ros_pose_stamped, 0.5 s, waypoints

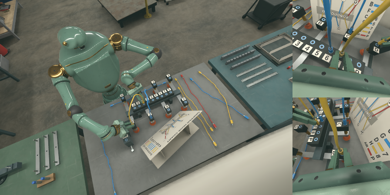R 608 -2 157, -6 73 -69, 100 8 0, 15. L 496 159 162, 72 6 -69, 9 -100 0, 15. Base. Camera 989 18 1087, -47 17 -87, 54 83 -13
right_pose: {position: {x: 0.6076, y: -0.0025, z: 0.1573}, orientation: {x: -0.623, y: -0.675, z: -0.270, w: 0.291}}
right_gripper: {position: 0.0146}
left_pose: {position: {x: 0.4963, y: 0.1595, z: 0.1620}, orientation: {x: -0.918, y: -0.039, z: -0.395, w: 0.018}}
left_gripper: {position: 0.0146}
base: {forward: 0.0000, left: 0.0000, turn_left: 0.000}

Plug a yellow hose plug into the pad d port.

right_pose: {position: {x: 0.6084, y: -0.0024, z: 0.1552}, orientation: {x: -0.623, y: -0.675, z: -0.268, w: 0.291}}
right_gripper: {position: 0.0000}
left_pose: {position: {x: 0.4961, y: 0.1585, z: 0.1636}, orientation: {x: -0.921, y: -0.039, z: -0.388, w: 0.016}}
left_gripper: {position: 0.0000}
